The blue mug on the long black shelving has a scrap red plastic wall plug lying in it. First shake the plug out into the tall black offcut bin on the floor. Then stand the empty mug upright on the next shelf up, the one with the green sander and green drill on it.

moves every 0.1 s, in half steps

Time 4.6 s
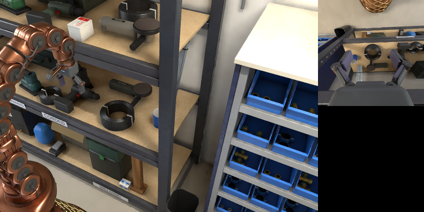C542 R409697497500600500412500547096e375640451

hold
R504508497498496498500
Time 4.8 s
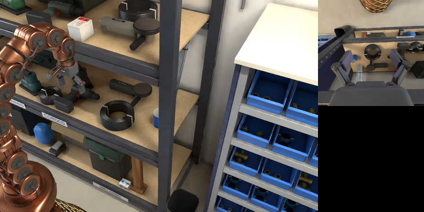C542 R409697497500600500412500547096e375640451

R513524496497488494500
R519540494495480491500
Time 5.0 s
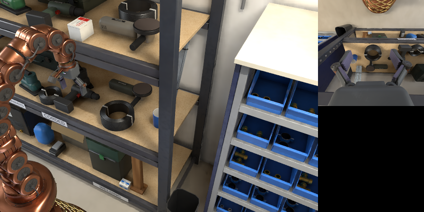C542 R411700496503600498409503542096e374640451

R525552493491472489500
R529558494490468487500
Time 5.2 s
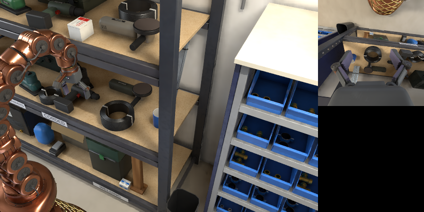C542 R414707495507600495405509531096e374642452

R531556496490466487500
R531554496488466486500
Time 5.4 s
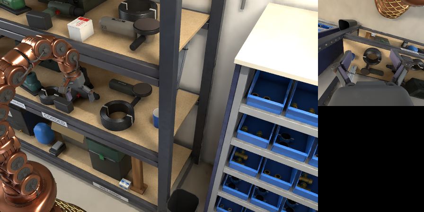C542 R416711495511599493403512522096e375643453

R532552500488466486500
R532550502488466486500
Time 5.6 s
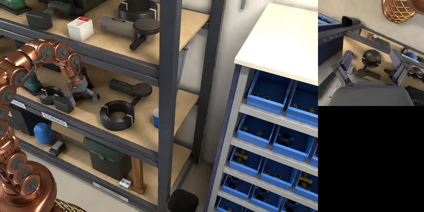C542 R421718495518598489402519505096e375645454

R534546504488466486500
R535546507488468486500
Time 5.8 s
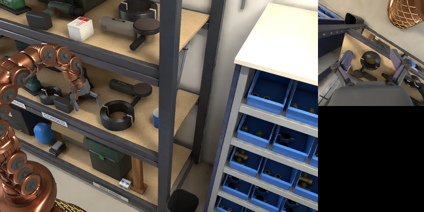C542 R424724495524596487403524492096e376647456

R537546509487468488500
R537546511487466488500
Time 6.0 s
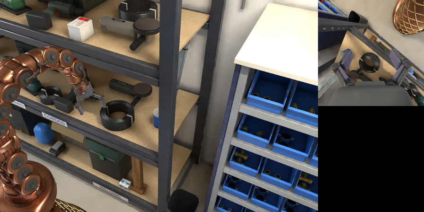C542 R429729496530594485406526479096e377649459

R537546513486466486500
R538542517486468486500
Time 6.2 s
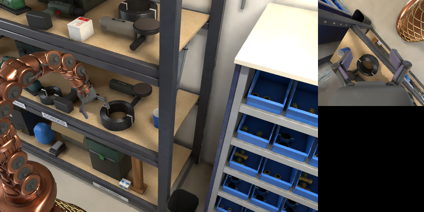C542 R433734498536592484411529466096e378651463

R538542519486468486500
R540542521488468486500
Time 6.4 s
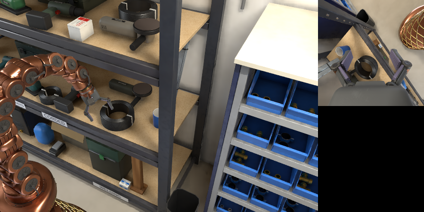C542 R437738500542589483417531454096e378654467

R539542523488468486500
R541542525486466486500
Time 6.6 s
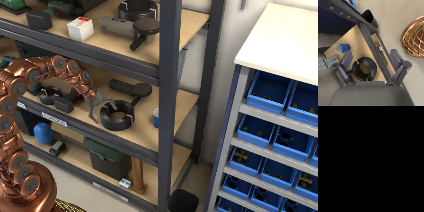C542 R441743502548586484424532443096e379657471

R541542527486466486500
R541542529485468488500
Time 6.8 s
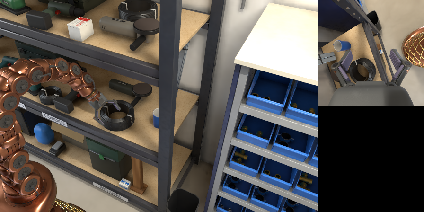C542 R446747505554583485433532432096e380660476

R542540532486468486500
R544540536486468486500
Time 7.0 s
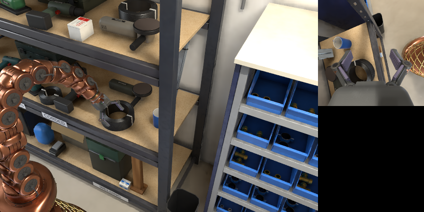C542 R450752509560579487443530423096e380663482

R544540538486468486500
R547538542486468486500
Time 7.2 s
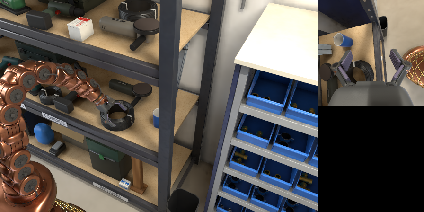C542 R454755512563577489451528418096e381667488

R547540546486468484500
R550542553484468486500
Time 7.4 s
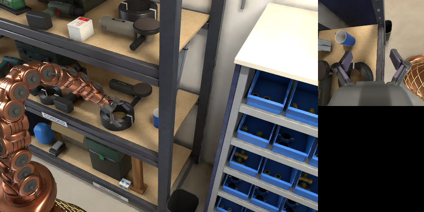C542 R459759517568573491462525411096e382673494

R551540559484468486500
R554542567482468486500
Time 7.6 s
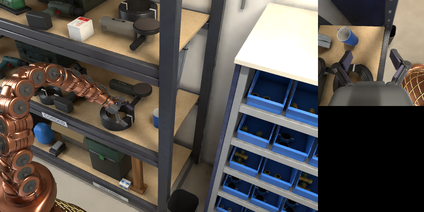C542 R466765525573568495476518405096e384679501

R555542576482470486500
R554544580482472486500
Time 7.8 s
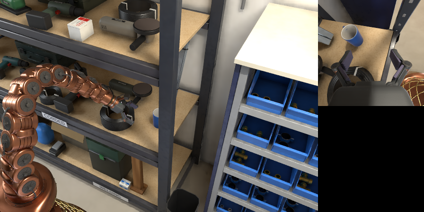C542 R473770533576564497487512402096e387686509

R554540584484474486500
R550536579486478486500
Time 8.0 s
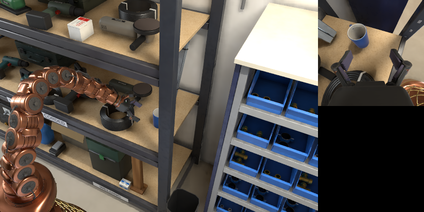C542 R479774541579561499495505400096e391693515

R545530570490482487500
R535520555493486489500
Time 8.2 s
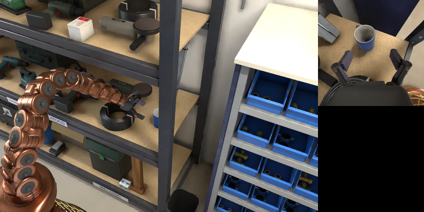C542 R483777548581558501500501400096e395699520

R523512537497490492500
R512506520
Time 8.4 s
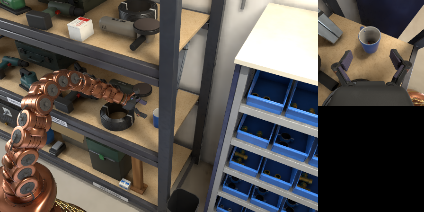C542 R485778551583556502503500400096e397702522

hold
R502500502
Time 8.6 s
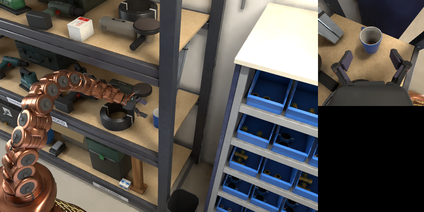C542 R485778552583556503504500400096e397703522

hold
hold
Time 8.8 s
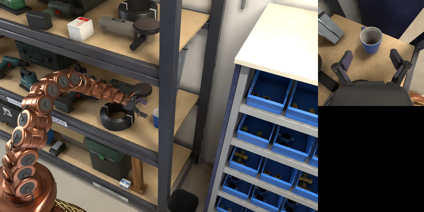C542 R486778552583556503504500400096e397703522

R510506499
R524516501
